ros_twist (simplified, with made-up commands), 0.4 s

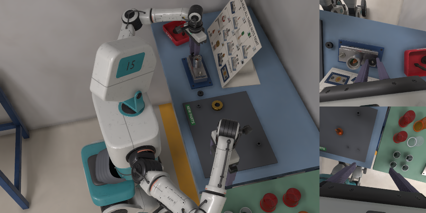R 320 -300 173, 0 0 -100, 0 -100 0, 128. L 482 372 65, 0 0 -100, -21 98 0, 27. Base. Camera -43 -844 1425, 15 57 -81, 95 -32 -4

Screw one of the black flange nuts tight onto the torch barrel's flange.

right_twist: {linear: {x: 0.000, y: 0.000, z: 0.000}, angular: {x: 0.00, y: 0.00, z: 0.00}}
right_gripper: {position: 0.128}
left_twist: {linear: {x: 0.000, y: 0.000, z: 0.000}, angular: {x: 0.00, y: 0.00, z: 0.00}}
left_gripper: {position: 0.037}
cmd_vel: {linear: {x: 0.000, y: 0.000}, angular: {z: 0.000}}
